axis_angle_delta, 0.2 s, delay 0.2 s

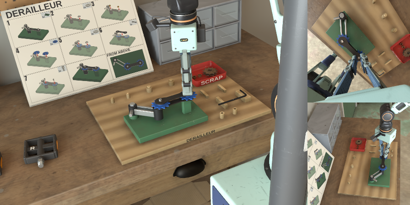R 438 37 992, 0 0 -100, 89 -46 0, 15. Base. Camera -425 452 1555, 79 -29 -53, -40 -91 -9

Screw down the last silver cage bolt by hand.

position: 0.0 0.0 0.0; rotation: 0.00 0.00 1.00 16.5; gripper: 0.0
base: 0.0 0.0 0.0
